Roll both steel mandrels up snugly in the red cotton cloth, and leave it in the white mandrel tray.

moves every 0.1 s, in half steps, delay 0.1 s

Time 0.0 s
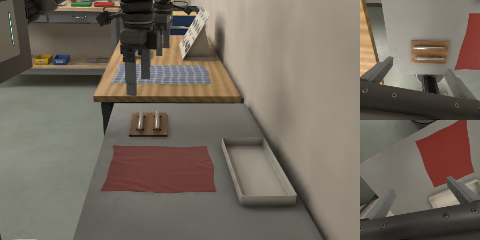C522 R477566454500600500517500599110e420495431 L486576580500600500483500401110e443501623

hold
B503500495
B511500483
B523499467
R505506493 L507502493 B533499452
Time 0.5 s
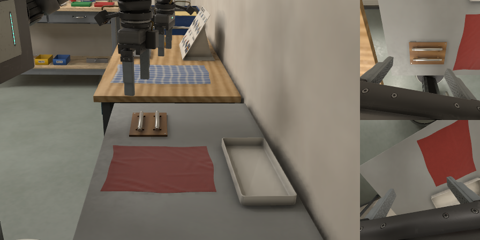C522 R477565448501600500521500598110e420495427 L492575573500600500479500402110e452501617

R508508489 L510504488 B542498441
R506506489 B547497433
B550497427
B549497430
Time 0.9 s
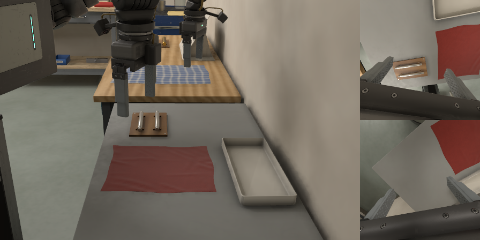C522 R479566416500600500540500592110e417495407 L518576536500600500460500408110e486501588

B545497435
B540498442
B531498457
R497498506 L497498506 B520499473
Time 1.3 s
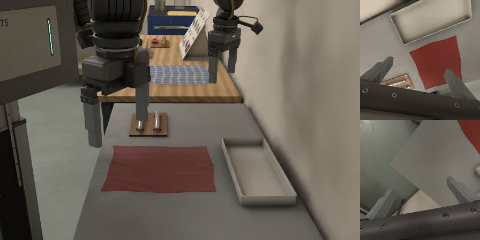C522 R475567391500600500553500585110e413495394 L532576504500600500447500415110e506501563

B508499488
R498494512 L496496513
L496496511
hold
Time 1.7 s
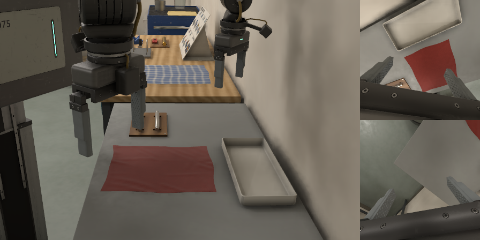C522 R473566387500600500556500583110e412495390 L534576498500600500444500417110e513501554

hold
hold
R498500498
hold
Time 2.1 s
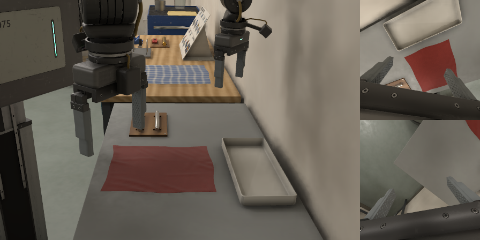C522 R474567386500600500556500583110e412495390 L534576497500600500444500417110e513501554

hold
hold
hold
R500500498
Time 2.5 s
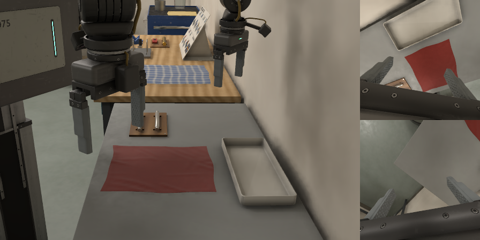C522 R473566387500600500556500583110e412495390 L534576498500600500444500417110e513501554

R500492500e500494500 L500492500e500494500
R500480502e500482500 L498480502e500482500
R500466502e500466500 L498466502e500466500
R498454500e500456500 L498454500e500456500
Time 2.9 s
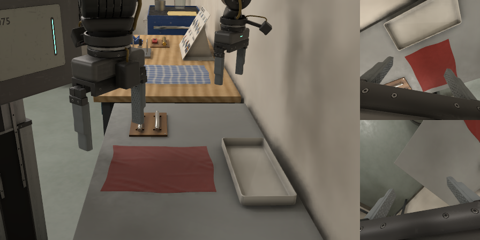C522 R474563387500600500556500583110e412492390 L534572498500600500444500417110e513498554

R498444500e499448504 L500444500e498448500
R500446500e499450504 L500444500e498448500
R500448500e501452504 L500448500e498450500
R500456500e500456500 L500456500e500456498
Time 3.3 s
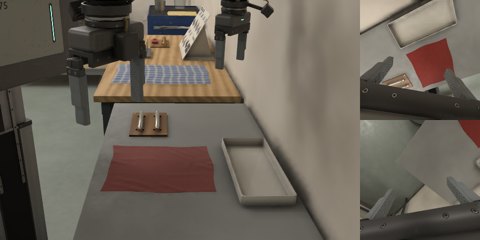C522 R473552387500600500556500583110e412482391 L534561497500600500444500417110e512488554

R500458500e500456500 L500458500e500458500
R500458500e500456500 L500458500e500458500
R500454500e500456500 L498456500e500456500
R498454500e500456498 L498456500e500456500
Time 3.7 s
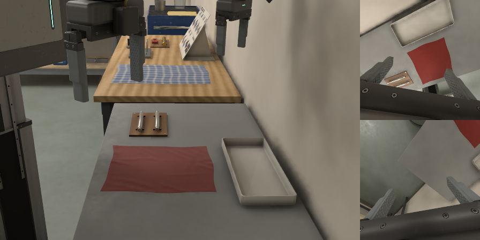C522 R474543387500600500556500583110e412473391 L534553497500600500444500417110e512479554

R498454500e500456498 L498454500e500456500
R500456500e500456500 L500456500e500456500
R500458500e500456500 L500456500e500456500
R500458500e500456500 L500458500e500456500
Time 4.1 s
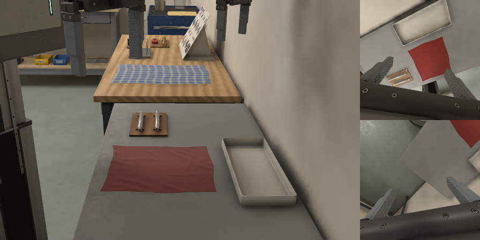C522 R473534387500600500556500583110e412464391 L534544497500600500444500417110e512470554

R500462500e499460496 L500462500e502460500
R500472500e499466494 L500474500e504468501
L500488500
hold
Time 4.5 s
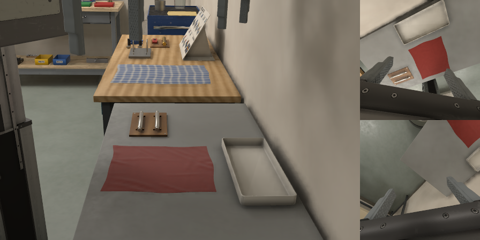C522 R473529387500600500556500583110e412457390 L534538497500600500444500417110e513464554

hold
hold
hold
L498498502
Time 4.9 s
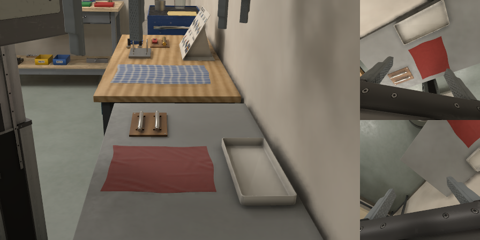C522 R474529387500600500556500583110e412458390 L534539497500600500444500417110e513464554

R497502504500498500492 L495504507500502500493
R497510508500492500500 L489514514500504500500e497494518
R495524517500482500484e491496494 L481534529500510500485e494490534
R491538527500470500500e489490496 L468554545500518500500e497496550
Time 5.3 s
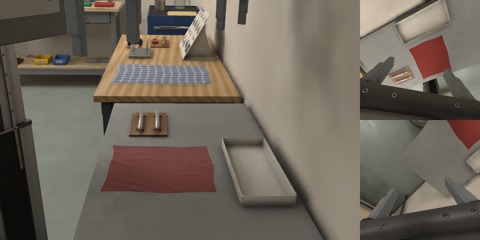C522 R473531388500600500551500586094e411458389 L532542500500600500441500419095e512463557

R485552538500460500492e489494494 L455568561500522500493e505518564
R484562548500450500500e494508489 L450576568500524500500e508536570
R483572552500444500492e500520486 L447580572500524500492e508544570
R485574552500442500500 L449580570500526502500e507546568
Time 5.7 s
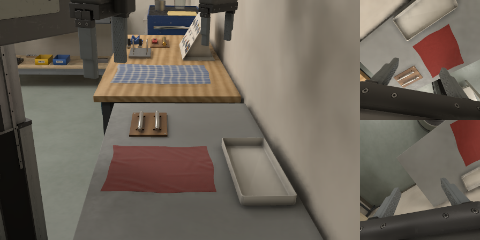C522 R470543397500600500521500598078e410459387 L523557513501600500429501430080e514469570

R483576552502442500492 L450578568500526502493e505548564
R483576552502444500500 L450578566500526500500e504552560
R481576553500444500492 L450578568500524500492e501550555
R481576553500442498500 L449578570500526500500
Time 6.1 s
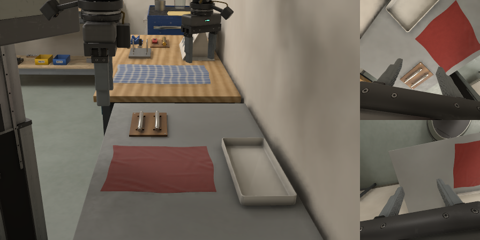C522 R467559407499600500482500598062e414465386 L513572527500600500418500443065e514479582

R481576553500442498492 L449578572500526500493
R481576552502442500500 L449578570500526500500e493574562
R481576550500442500492 L450578568500524500492e489574563
R483574550500444500500 L450580568500524502500e481580562
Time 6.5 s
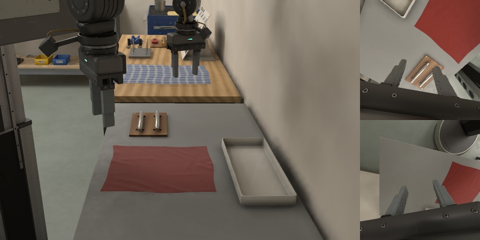C522 R463574418500600500444500583046e420472388 L503588541500600500409500459050e513492594

R483576552500444500492 L450580568500526500493e475580565
R481574552500442500500 L449580570500526500500
R481572552500442500492e540540529 L449578570500526500493e462570567
R481574552500442500500 L449578570500524500500e452564569
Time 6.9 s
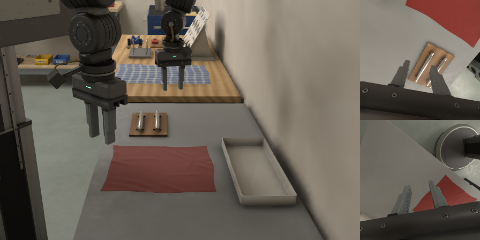C522 R460589428500600500416500555030e427481393 L493604555500600500403500476036e507507607

R483578552500444500493 L451578571500524500496
R483580554502444500500e532574524 L454574567500524500500
R484570548502448500500e524576516 L462560554500520500500
R485562542500452500500e518578513 L469544537500514500500
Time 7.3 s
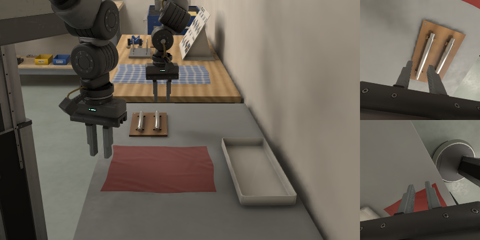C522 R456605439499600500402499519023e434494398 L484619568500600500400500492032e499515618

R489546531500462498500e512562510 L482524521500508500500e478514521
R492532521500474498500 L492510509e486510512
R496518511500486498500 Le493504505
hold
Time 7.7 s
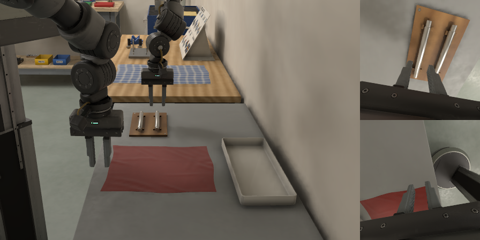C522 R455612444500600500400500499023e436503400 L482623571500600500400500495032e496517620

R500502502
hold
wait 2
L499512494
L498528487
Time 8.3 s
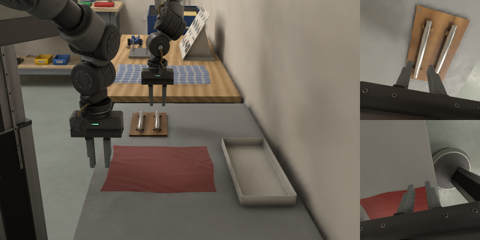C522 R455612444500600500400500498023e436503400 L482623571500600500400500495032e496517620

L499546482500502500500
L501556482
L500552488
L499542496
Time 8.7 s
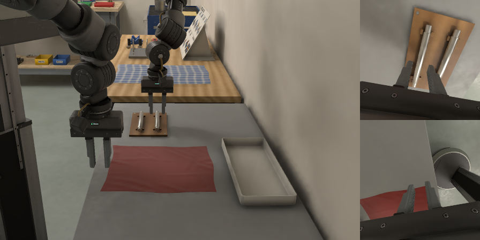C522 R455612444500600500400500498023e436503400 L482631568500600500400500496032e500522615

L498526500
L498514502
hold
L500500498
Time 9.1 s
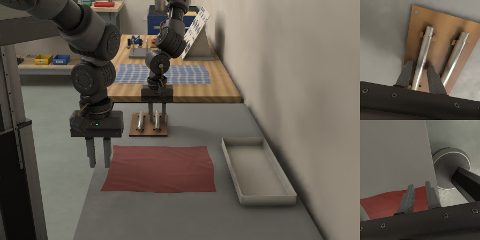C522 R455612444500600500400500498023e436503400 L481637568500600500400500496032e501526612

hold
L500500498500500498477
L500500500
hold
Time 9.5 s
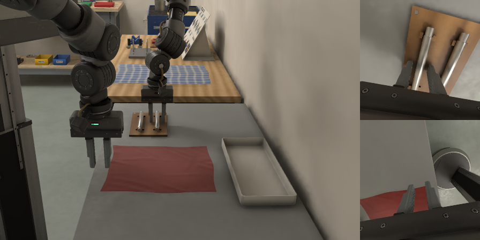C522 R455612444500600500400500498023e436503400 L482637567500600500400501496024e501526612

hold
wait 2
L500494500500500500504
L500484500e502488500
L499470496
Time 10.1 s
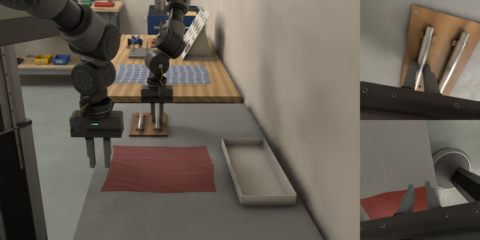C522 R455612444500600500400500498023e436503400 L482637567501600500400501496016e501525612

L497454491
L496450475
L494460450
L491480421
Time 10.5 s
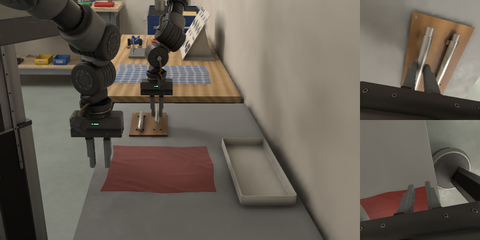C522 R455612444500600500400500498023e436503400 L481628564501600500400501496016e503523610

L489494399e568530378
L487502388500502502500e564530355
L487504386
L487504386500502500500
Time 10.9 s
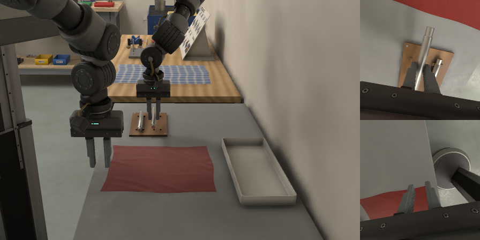C522 R455612444500600500400500498023e436503400 L479628544500600500400500497016e515529583

L487504388
L487504388
L487504388
L485504386500502500500e496508369
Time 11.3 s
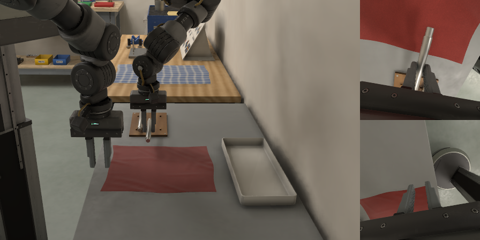C522 R455612444500600500400500498023e436503401 L476629522500600500400500497016e518533556

L483506385e489506376
L484508392e482506391
L484510402e477510409
L488518427e479514435
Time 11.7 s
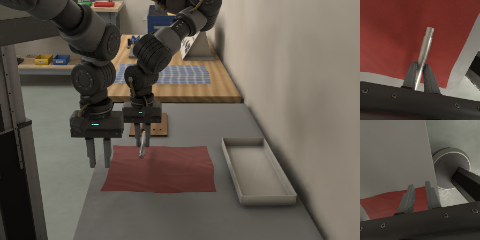C522 R455612444500600500400500498023e436503400 L474630502500600501400500498016e516534537

L494530454498502500500e482520462
L497534479
L499532494
L500522500
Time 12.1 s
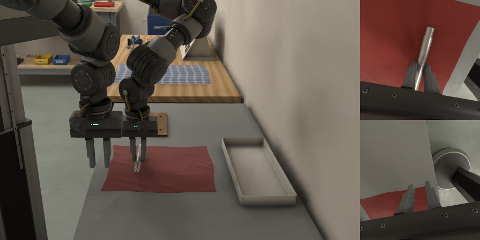C522 R455612444500600500400500498023e436503400 L472636491500600500400500499016e512539528

L500512502
L500504500
hold
hold
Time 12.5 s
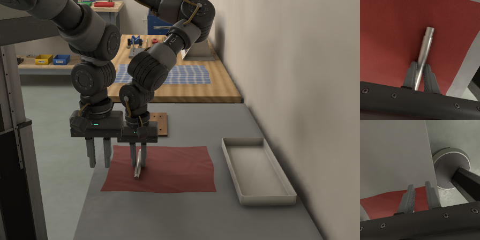C522 R455612444500600500400500498023e436503400 L472639491500600500400500499016e511540528

hold
hold
L500500500500500500515
L500500500500500500507
hold
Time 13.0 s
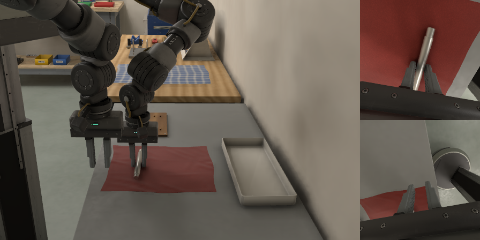C522 R455612444500600500400500498023e436503400 L472639491500600500400500499027e511540528

hold
hold
hold
L500496500
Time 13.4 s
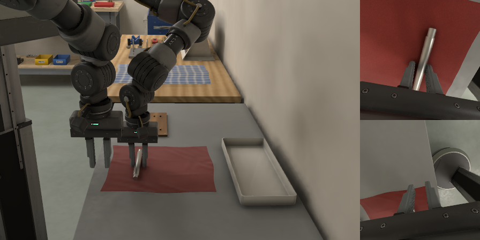C522 R455612444500600500400500498023e436503400 L472639491500600500400500499023e511540528

L500488500
L499474504
L501458508500500500504
L498454524
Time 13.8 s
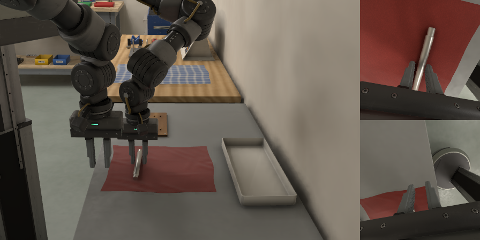C522 R455612444500600500400500498023e436503400 L472636492500600500400500499023e512539528

L496458546500498500500
L494468572
L494480594
L491488610
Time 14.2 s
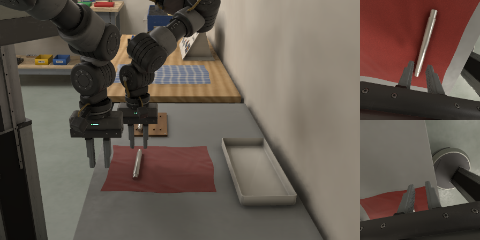C522 R455612444500600500400500498023e436503400 L471628505500600500400500498027e516534538

L489492614e513498591
L488490616500498500505e507496599
L489490614
L490490616502498500504
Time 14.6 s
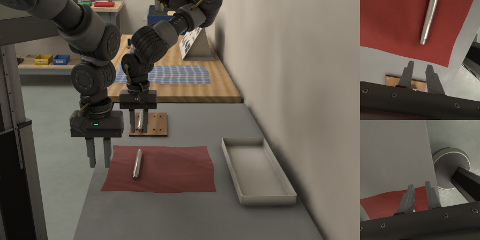C522 R455612444500600500400500498023e436503400 L469626528500600499400500497032e518533559

L490492614
L492492614
L492492614500498500500
L492490608
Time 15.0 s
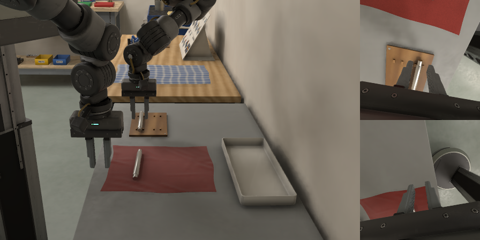C522 R455612444500600500400500498023e436503400 L468624548500600500400500497031e515532580

L491492602
L492494582
L496496558500500500504
L499496530
